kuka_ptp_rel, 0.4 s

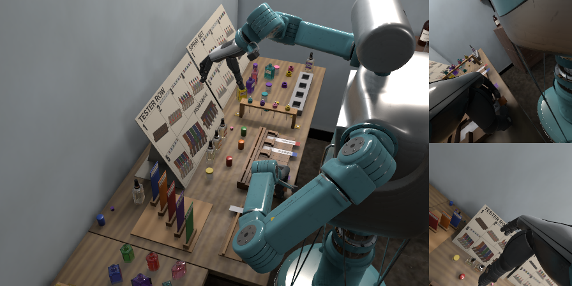R joints 101 6 -62 98 56 -115 76, 482 14 379, 0 0 -100, 100 0 0, 96, tips 15 -12 123, 21 106 124, 4 106 125. L joints 53 39 -87 121 63 -48 -12, 260 25 10, -15 -5 -99, 0 100 -5, 11, tips 18 -28 106, 17 -67 108, 6 -42 73. Torso joints 294. Base. Camera 148 934 1030, 27 -69 -67, -93 -36 0

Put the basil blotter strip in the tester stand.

L: PTP_REL {A1 0.25, A2 0.10, A3 0.19, A4 0.51, A5 0.09, A6 -0.37, A7 0.39}
L: GRIP(11.3)
L: SET_middle({middle_x 0.0, middle_y -1.5, middle_z 0.4})
